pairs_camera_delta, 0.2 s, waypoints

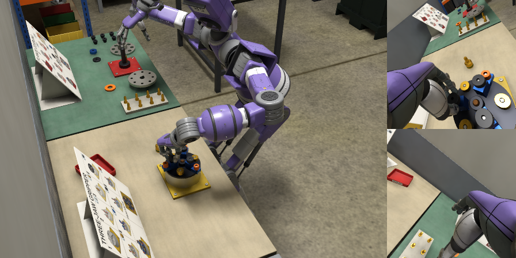R -246 -367 1834, 2 77 64, -90 29 -32, 96, tips 15 -12 123, 21 106 124, 4 106 125, -13 107 122. L -78 103 1589, 3 77 64, 74 41 -54, 17, tips 13 -31 124, 25 -63 125, 6 -62 125, -10 -40 58. Base. Camera 1211, -2 -77 -64

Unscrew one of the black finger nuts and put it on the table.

R: position x=+0 y=+0 z=+0 rotation rx=+0.0 ry=+0.0 rz=+0.1 | L: position x=+0 y=-1 z=+1 rotation rx=-0.7 ry=-20.9 rz=-16.3 grip=-14 thumb thumb_x=+7 thumb_y=-33 thumb_z=-15 index index_x=-4 index_y=+17 index_z=-6 middle middle_x=+0 middle_y=+16 middle_z=-8 ring ring_x=+0 ring_y=-1 ring_z=-1 | base forward=+0 left=+0 turn_left=+0.0
